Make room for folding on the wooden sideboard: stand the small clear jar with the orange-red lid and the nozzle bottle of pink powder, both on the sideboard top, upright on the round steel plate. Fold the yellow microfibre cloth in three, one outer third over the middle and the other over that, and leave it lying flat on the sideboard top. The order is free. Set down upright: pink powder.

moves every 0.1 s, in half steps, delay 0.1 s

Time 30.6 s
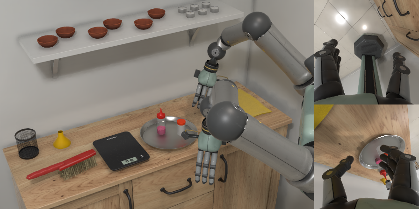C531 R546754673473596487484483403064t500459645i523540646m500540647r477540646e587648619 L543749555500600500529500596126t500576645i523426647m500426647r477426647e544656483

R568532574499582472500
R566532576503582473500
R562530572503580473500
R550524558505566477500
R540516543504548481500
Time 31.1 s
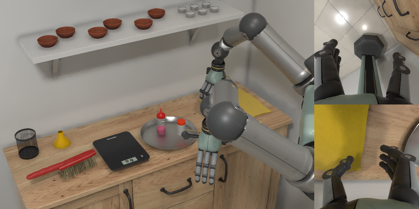C531 R564763694495600498419495442064t500459645i523540646m500540647r477540646e586652629 L543748555500600500529500596126t500576645i523426647m500426647r477426647e544656483

R522506521503526491500
hold
hold
R500498497
R500502497t500502500i500498500m500498500r500498500
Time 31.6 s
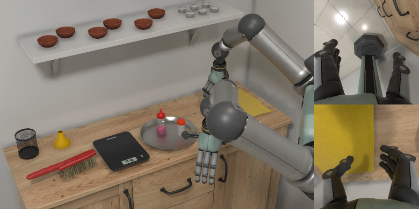C531 R568765698500600500410500456064t500459645i523540646m500540647r477540646e586654632 L543748555500600500529500596126t500576645i523426647m500426647r477426647e544656483

R498518496t500505500i500495500m500495500r500495500
R500534494
R500548494t500505500i500495500m500495500r500495500
R500552494i500499500m500498500r500499500
R501544496500500500500t500509499i500496500m500495500r500496500
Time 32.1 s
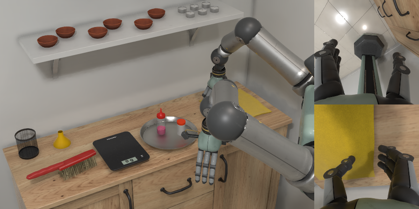C531 R567773698500600500410500456054t500463645i523535646m500535647r477535646e583658633 L543749555500600500529500596126t500576645i523426647m500426647r477426647e544656483

R501528496t500501500i500499500m500499500r500499500
R501512496t500506499i500496500m500496499r500496500
R503502497t500498500i500500501m500501500r500500501
Ri500501500m500501500r500501500
Rt500497501i500501500r500501500
Rt500500501i500497500m500498500r500497500
